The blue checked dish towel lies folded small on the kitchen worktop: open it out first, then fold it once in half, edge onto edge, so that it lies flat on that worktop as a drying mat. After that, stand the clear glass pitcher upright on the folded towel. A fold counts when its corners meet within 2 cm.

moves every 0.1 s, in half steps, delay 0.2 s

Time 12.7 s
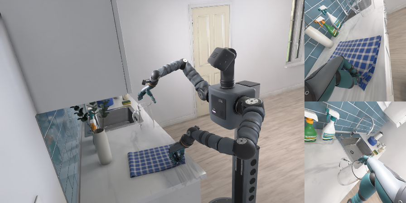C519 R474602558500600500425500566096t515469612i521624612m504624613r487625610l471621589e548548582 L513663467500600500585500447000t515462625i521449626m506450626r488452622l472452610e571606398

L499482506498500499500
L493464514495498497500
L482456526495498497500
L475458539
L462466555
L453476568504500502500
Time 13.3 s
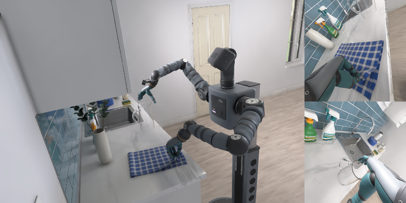C519 R474602558500600500425500566096t515469612i521624612m504624613r487625610l471621589e548548582 L509655471502600497585497448000t515462625i521449626m506450627r488452622l472452610e566603401

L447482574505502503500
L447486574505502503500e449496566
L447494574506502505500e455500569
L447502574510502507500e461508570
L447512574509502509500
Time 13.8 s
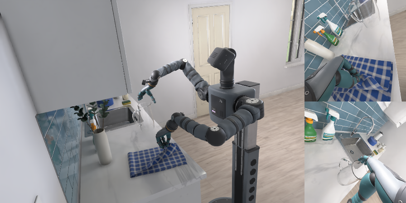C519 R473602558500600500425500566096t515469612i521624612m504624613r487625610l471621589e548548582 L496650491501600500585499447000t515462625i521449626m506450627r488453622l472452610e551601417

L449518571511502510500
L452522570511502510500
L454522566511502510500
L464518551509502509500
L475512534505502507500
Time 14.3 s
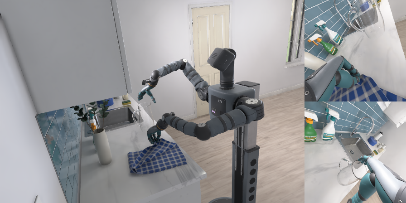C519 R474602558500600500425500566096t515469612i521624612m504624613r487625610l471621589e548548582 L481654511495599509583509445000t515462625i521449626m506450627r488453622l472452610e543605437

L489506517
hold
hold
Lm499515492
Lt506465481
